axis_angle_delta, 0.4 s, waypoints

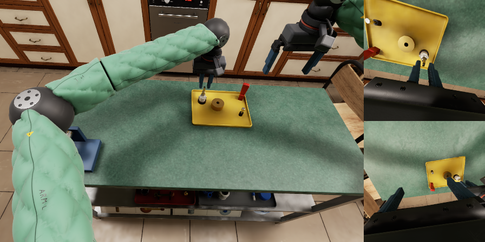R 722 -161 279, 0 0 -100, 0 100 0, 110. L 843 36 104, 0 0 -100, 6 100 0, 20. Camera 301 181 619, 58 -7 -81, -5 -100 5

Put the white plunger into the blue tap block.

right position: 0.0 0.0 0.0; rotation: -0.62 -0.78 0.01 0.1
left position: -0.1 0.0 -2.0; rotation: 0.15 0.14 -0.98 0.3
